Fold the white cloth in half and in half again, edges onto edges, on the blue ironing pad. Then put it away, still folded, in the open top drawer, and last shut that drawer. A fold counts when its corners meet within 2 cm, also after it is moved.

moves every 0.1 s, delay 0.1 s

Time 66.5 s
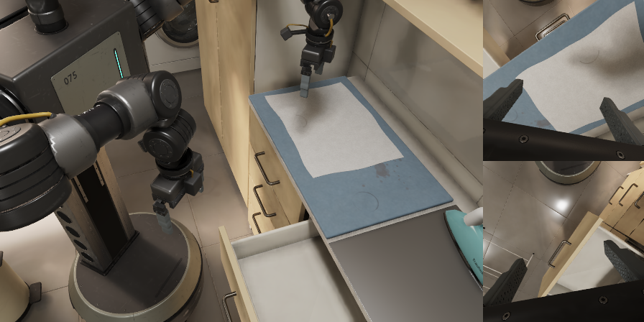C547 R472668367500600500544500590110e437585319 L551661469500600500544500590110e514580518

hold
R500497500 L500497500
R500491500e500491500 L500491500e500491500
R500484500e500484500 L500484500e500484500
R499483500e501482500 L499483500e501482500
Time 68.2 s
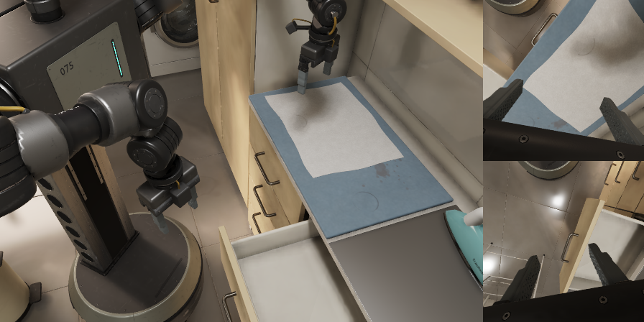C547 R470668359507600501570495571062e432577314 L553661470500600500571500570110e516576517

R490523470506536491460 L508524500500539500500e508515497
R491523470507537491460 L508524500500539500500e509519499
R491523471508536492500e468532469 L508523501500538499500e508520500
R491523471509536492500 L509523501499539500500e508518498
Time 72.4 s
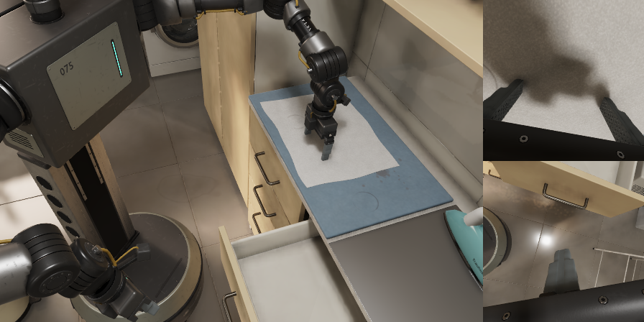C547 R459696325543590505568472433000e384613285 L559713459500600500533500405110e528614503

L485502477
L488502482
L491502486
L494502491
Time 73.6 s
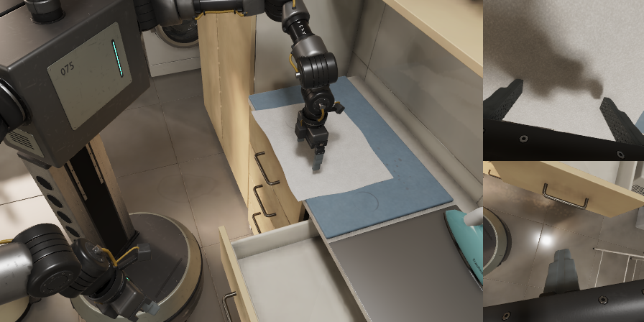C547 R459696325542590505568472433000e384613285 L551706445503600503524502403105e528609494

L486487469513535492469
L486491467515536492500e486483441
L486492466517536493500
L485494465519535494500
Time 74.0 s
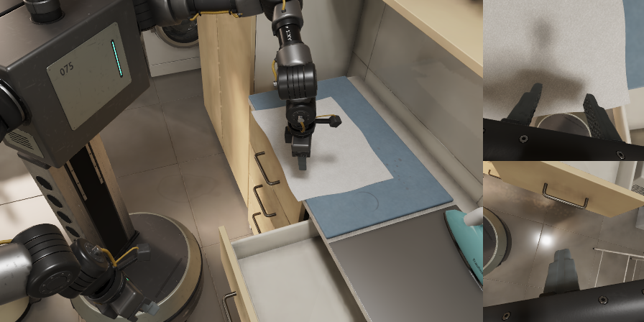C547 R459696324542590505568472433000e384613285 L546700433518597515479518404060e525602475

L486497465520534496500
L488502467519530498500
L491508470516524500500
L495512477512517500500
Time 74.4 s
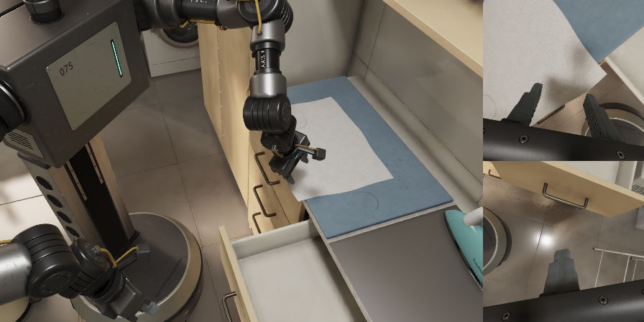C547 R459696324543590505568472433000e384613285 L541698421532591526445540427060e514601449

L498512483508511501500
L499508491504506501500
hold
L500501500
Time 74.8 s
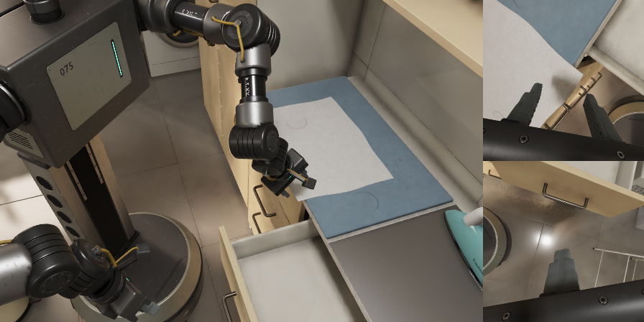C547 R459696324543590505568472433000e384613285 L539703412538587533430550449060e507606437

hold
hold
L504513502502500495500
L508525504503500491500
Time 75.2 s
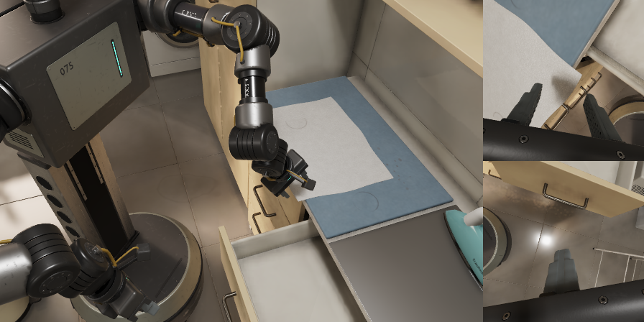C547 R459696325543590505568472433000e384613285 L539703412538587532430550449060e507606437

L509531505503501492500
L510526506
L514517510500500499500
L518507515
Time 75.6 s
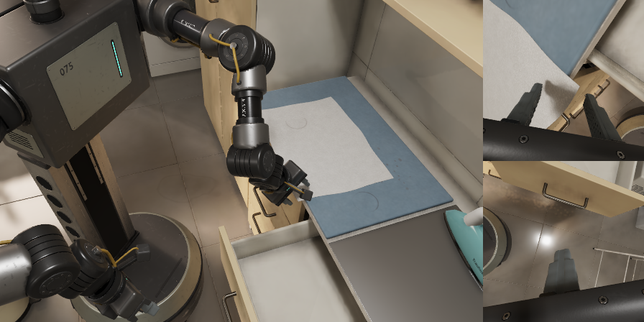C547 R459696324543590505568472433000e384613285 L542713414546582535434558451060e505616434

L515498512
L508493507
L503488502
L501485501
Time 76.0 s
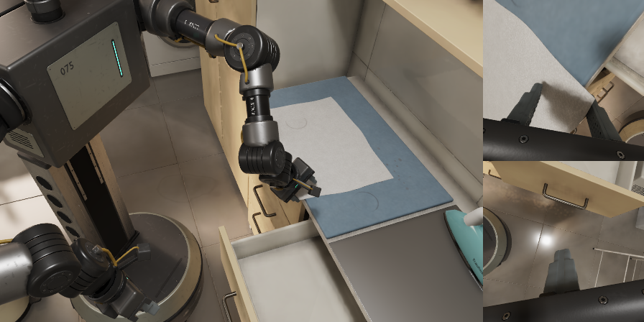C547 R459696325543590505569472433000e384613285 L548715418546582535435557451060e508616437

L500486500
L500488500500500500460
L500489500500500500460
L500490501500500500460
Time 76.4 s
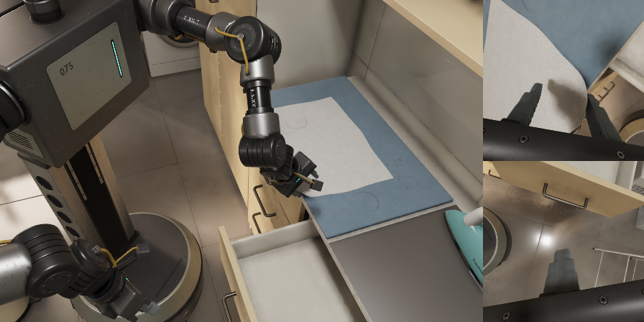C547 R459696325543590505568472433000e384613285 L548709418546582535435558451060e509612438

L500491501500500500460
L500492500500500500464
L500493500e498492499
L500495500
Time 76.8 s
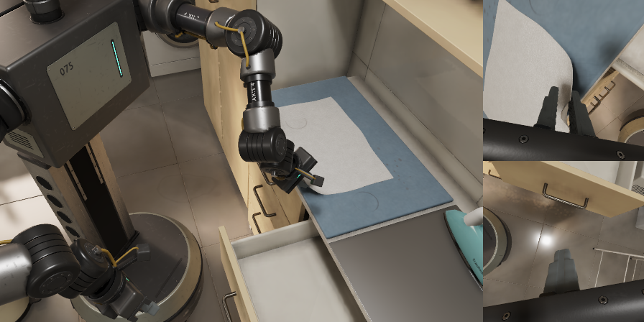C547 R459696324543590505568472433000e384613285 L548705418546582535434558451009e509609439

L500496500
L500496500
L500494500498497499500
L501492500496494498500
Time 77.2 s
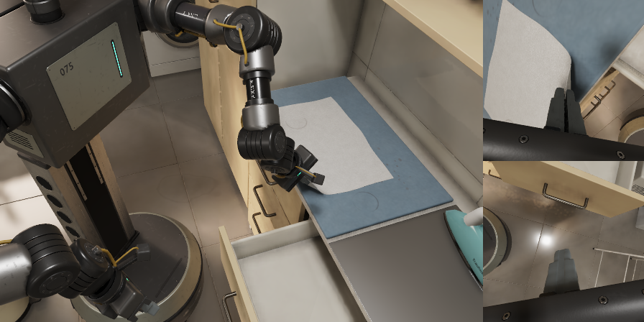C547 R459696324543590505568472433000e384613285 L548704418546582535434557451002e509607439

L502489500495490497500
L502487500494488496500
L502485499493487495500
L502485500492487495500
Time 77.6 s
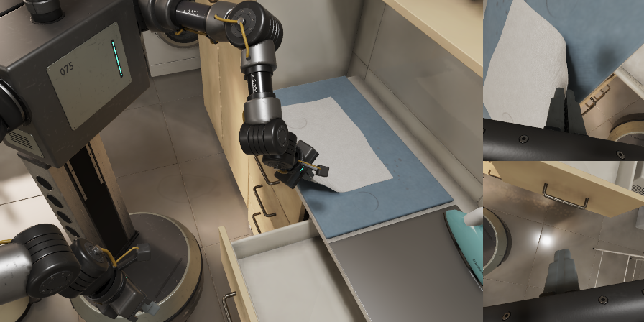C547 R459696325543590505568472433000e384613285 L549699418545582535443556440002e509605440

L502486500493488496500
L502489500494490497500e499490501
L501493500497494498500
hold
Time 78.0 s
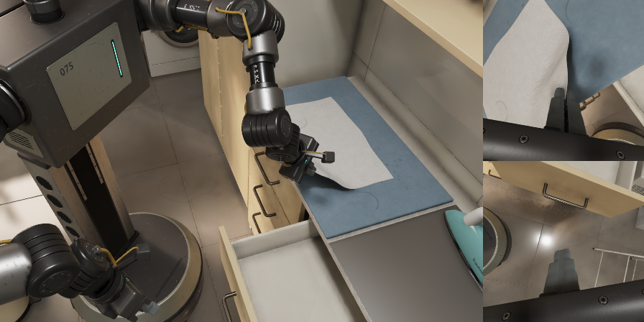C547 R459696325543590505568472433000e384613285 L550694418544583534457553427002e510601442

hold
hold
hold
hold
hold
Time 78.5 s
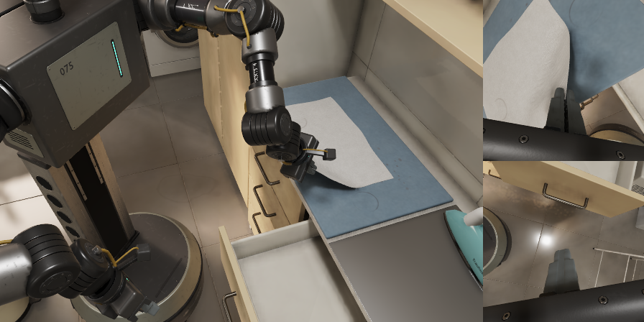C547 R459696325543590505568472433000e384613285 L550693418544583534459553425002e509600442

L500498506498496498500
L500496512497493495500
L500493518495490493500e505489511
L500492522494487492500e503484511
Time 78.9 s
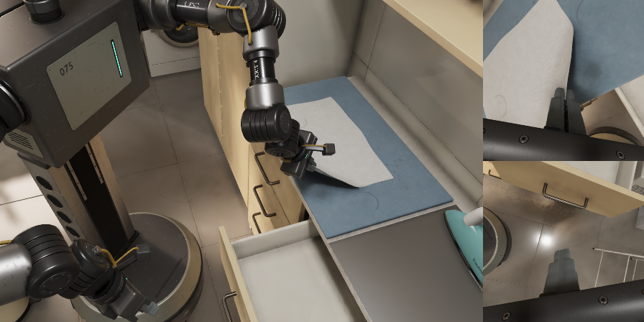C547 R459696324543590505568472433000e384613285 L550692420545582535464552422002e510599443

L500490525493485491500e504484514
L500490525493485491500e503483514
L500490527492485491500e503483514
L499491527492485491500e504486515
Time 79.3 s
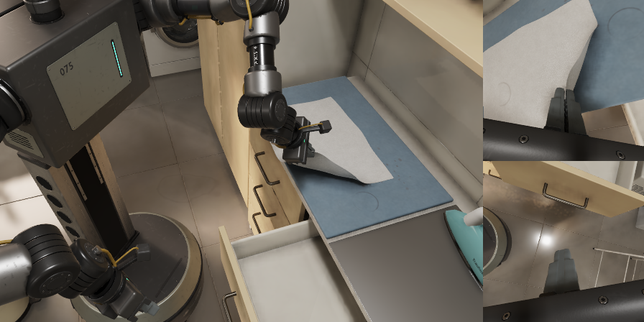C547 R459696324543590505569472433000e384613285 L550689429548580536486547413002e512593449

L498492528492484491500e506489519
L496492528491484492500
L495493528491484493500
L493494528491484494500
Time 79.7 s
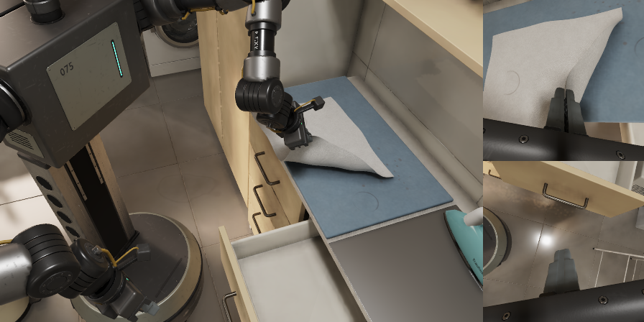C547 R459696324543590505568472433000e384613285 L549686440550578537510537408002e514588456

L492495528490484495500e504488521
L490496528490484496500e501483519
L488497529490483496500e502485521
L488497528490483497500
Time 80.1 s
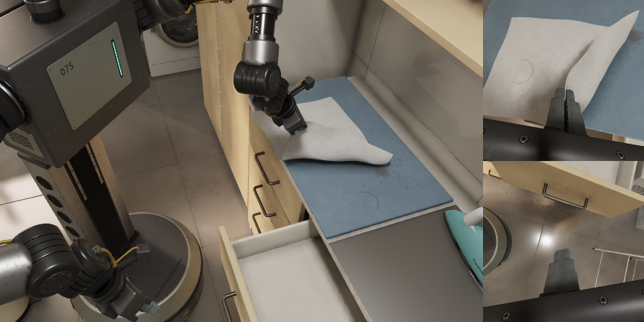C547 R459696325543590505568472433000e384613285 L545683452547580537535521409002e516583465

L488498528490483497500
L487500527491483497500
L486502527491483497500
L486503525491483497500
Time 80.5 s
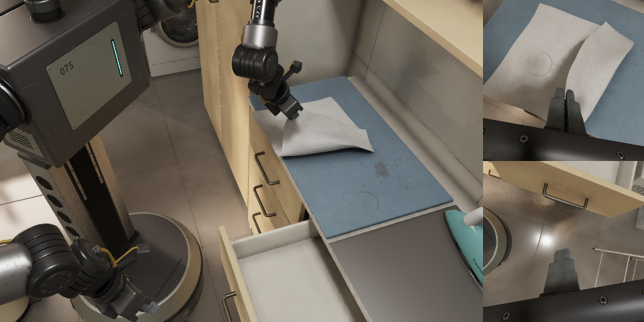C547 R459696325543590505569472433000e384613285 L540683463543583536556507418002e518580475

L486504524491483497500
L485505524491482498500
L485506523491482498500
L485508522492483498500
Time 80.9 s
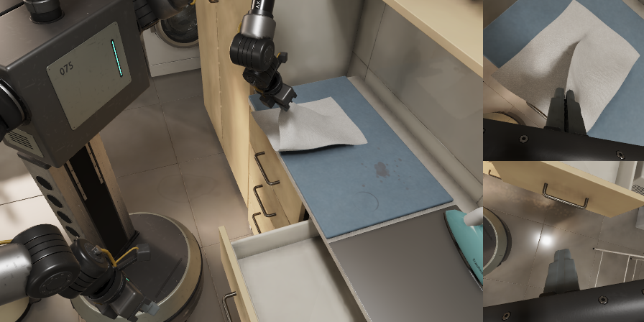C547 R459696324543590505568472433000e384613285 L534685473537586535575495434002e520581486

L484509522492482498500e502503519
L484509521492482498500
L485507520493484498500
L486507518494486498500e503508521
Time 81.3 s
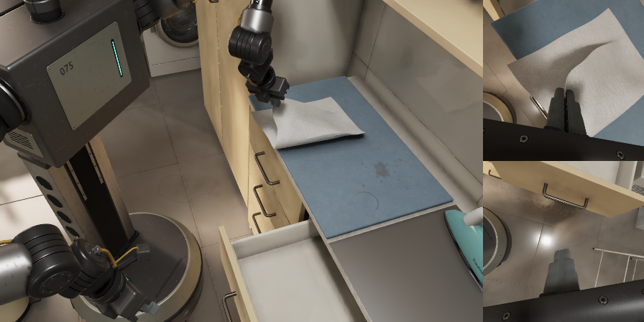C547 R459696324543590505568472433000e384613285 L529688480532588534587487452002e521582494

L490505514496489499500e503509519
L493504510497491500500
L496502505
hold
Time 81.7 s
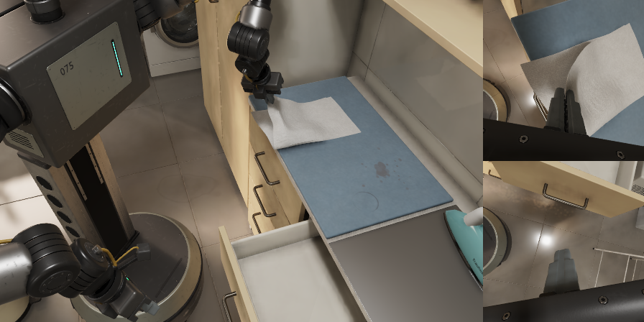C547 R459696325543590505569472433000e384613285 L525690486528590533593483467002e522585502

L499500500500500499500
hold
hold
hold
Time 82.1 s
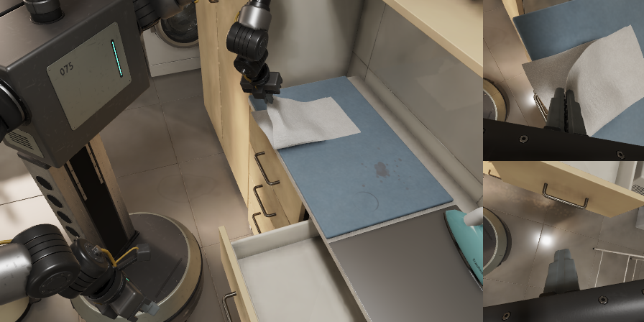C547 R459696324543590505568472433000e384613285 L524690487528590533593482469002e522585502

L498506504499500500500
L495513509
L492521515498500500500
L491525518497501500500
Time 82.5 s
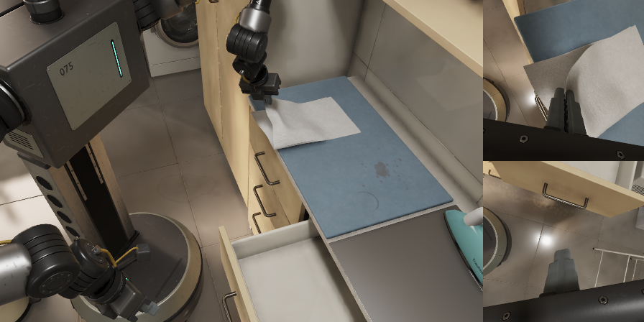C547 R459696324543590505568472433000e384613285 L523693488528590532593482469002e523587503

L490525518497501499500
L490523516
L492518512498500499500
L495513508
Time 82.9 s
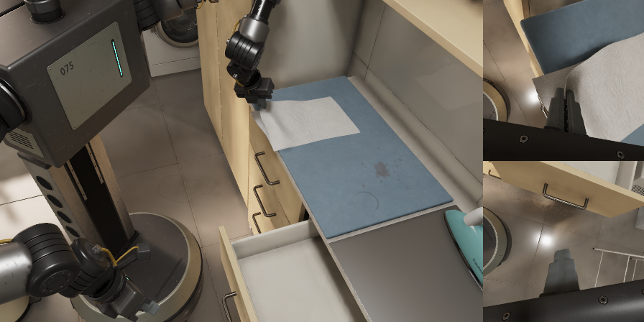C547 R459696325543590505569472433000e384613285 L519703496530591529593480469002e525597508

L497507505
hold
hold
hold
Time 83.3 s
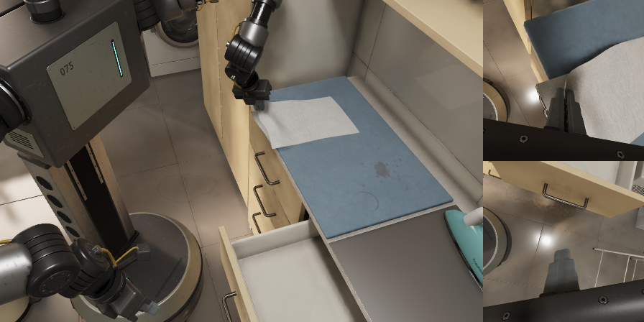C547 R459696325543590505568472433000e384613285 L518706497530591528593479469002e526601511

hold
L500500500500500500524
hold
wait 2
L499499499
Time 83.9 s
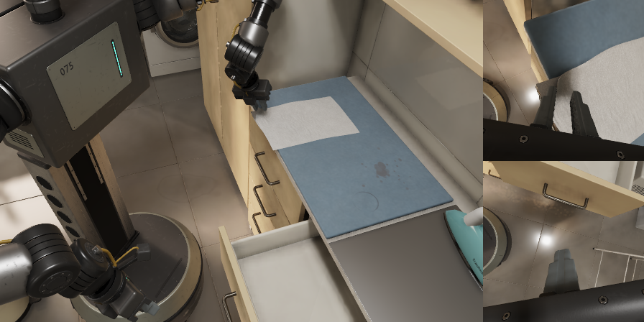C547 R459696325543590505568472433000e384613285 L518706497530591528593479469021e526601511

L498493498
L496486496500500501500
L492477493498500506500e492474510
L491473491497501510500
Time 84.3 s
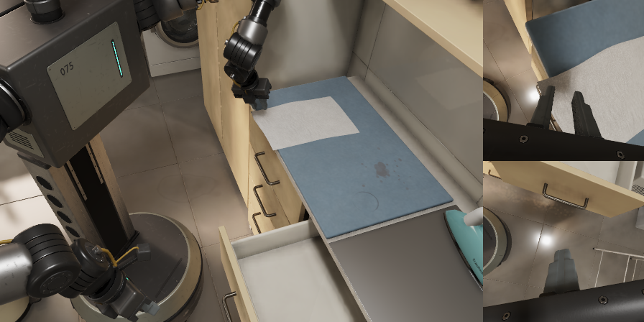C547 R459696325543590505569472433000e384613285 L517704497530591528593479469026e525598510

L494480493500511511500
L498490496505523510500
L501497496508535510500
L502499495510542510500
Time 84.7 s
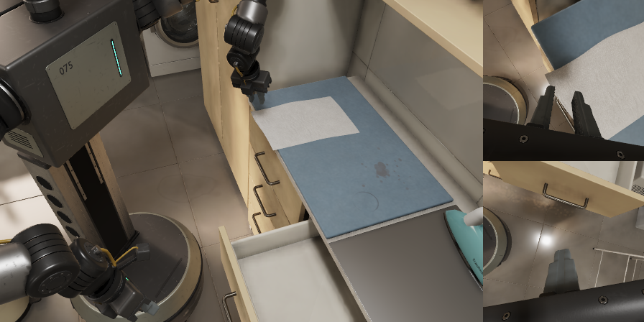C547 R459696325543590505568471433000e384613285 L515696494521595525589492456026e522590516

L502500495511545511500e501500488
L501500495512545510540
L501501496512545510540
L501503496513546510540
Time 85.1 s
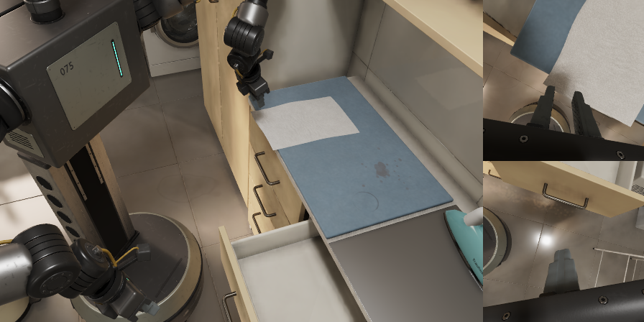C547 R459696325543590505568472433000e384613285 L515695492522594526549512414026e523590512

L502504496513545511540
L502505495514545511540
L501506495515545510540e505506478
L501507495515544510540e504507476
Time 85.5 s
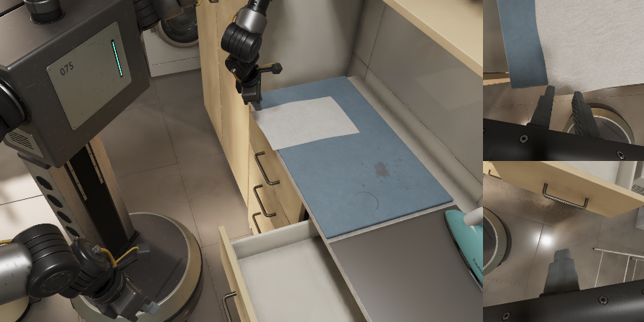C547 R459696325543590505568472433000e384613285 L516697490525593528487532406026e524593507

L501508495516543510527e505509477
L502508495516542510500e503507473
L501508496515538509500e501502470
L501508497512531507500e500503474
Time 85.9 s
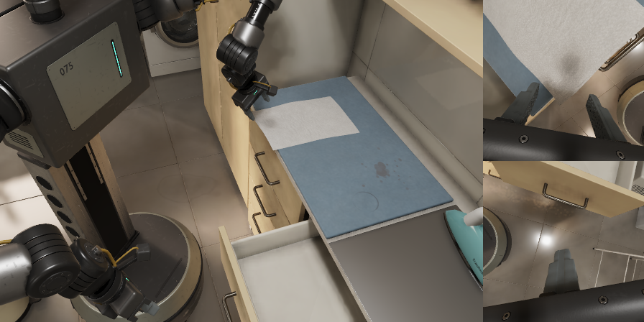C547 R459696324543590505568472433000e384612285 L517700488530590531433544439068e526596497

L500506498509523505500
L501504498507516504500
L500502500504508502500
hold
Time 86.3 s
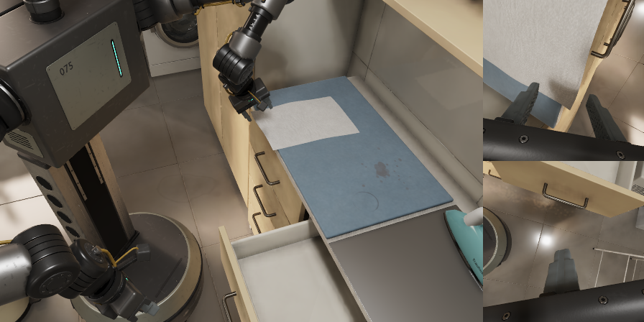C547 R459696324543590505568472433000e384613285 L517703487534588533414543473068e526598489

hold
L500500500
hold
L501507500501500498500
L503520501502501495500
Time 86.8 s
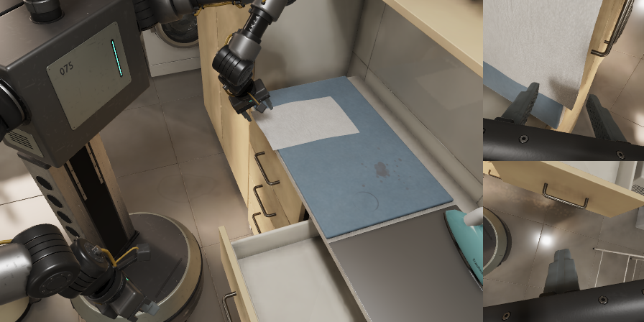C547 R459696325543590505568472433000e384613285 L517703487535588533413544475068e526598488

L505530501502501494500
L507532502
L512524504
L520512508
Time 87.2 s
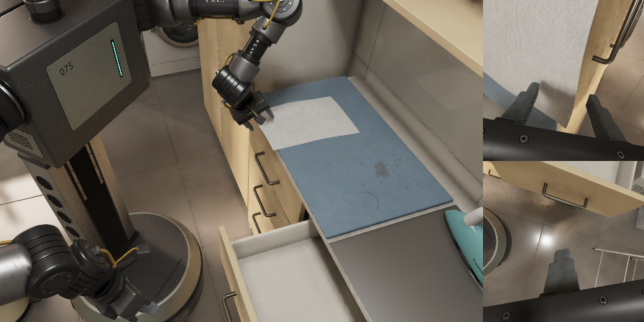C547 R459696324543590505568472433000e384613285 L519713487540585535416549477068e527610482

L521502508
L514495505
L506490501
L502485500
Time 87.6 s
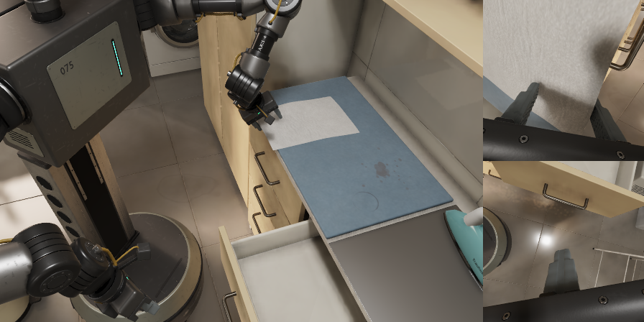C547 R459696325543590505569472433000e384613285 L526715490540585534416549477068e528611491

L501484500e497484498
L500486501e497485497
L500488501500500500460e498487500
L500489500500500500460e498491501
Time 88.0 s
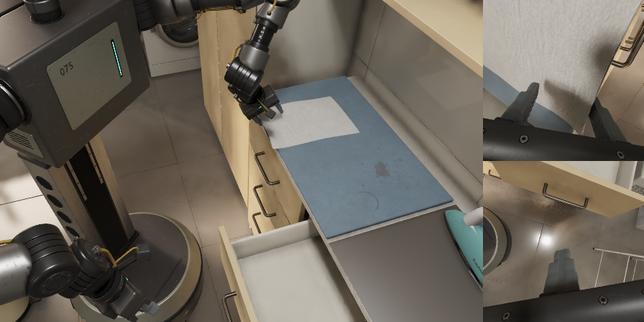C547 R459696325543590505568472433000e384613285 L526709490540585534416549477068e527605491

L500490500500500500460e498492501
L500492500501500500460e499494501
L500493500500500500460
L500495500500500500470
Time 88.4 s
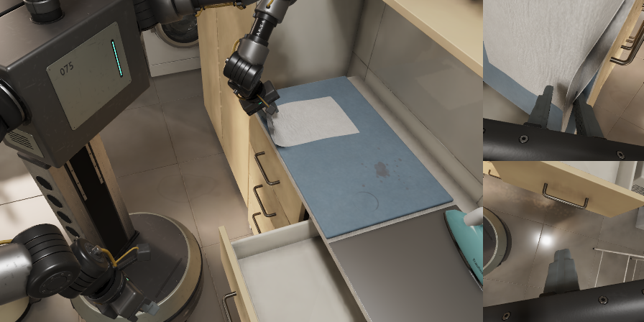C547 R459696324543590505568472433000e384613285 L526705490540585535416549478030e527601492

L500496500
L500496500
L498498497499498500500
L493502492497494499500
